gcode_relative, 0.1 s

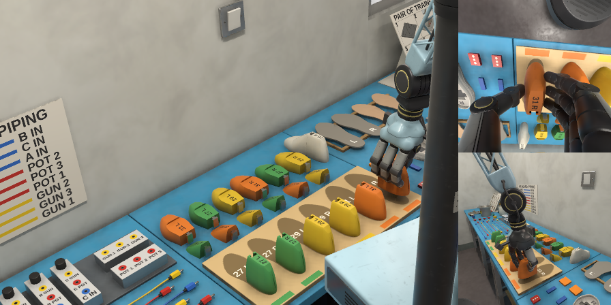R 553 -237 98, 13 6 -99, -29 96 2, 35, tips 0 -28 175, 30 25 177, 0 30 178, -30 28 178. Camera -557 700 1067, 78 -33 -53, -44 -89 -9

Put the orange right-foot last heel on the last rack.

G91 G1 X-0.5 Y0.8 Z-1.4 A0.4 B0.3 C0.5 S19.8
M100 (middle) 0.0 -0.8 -1.1
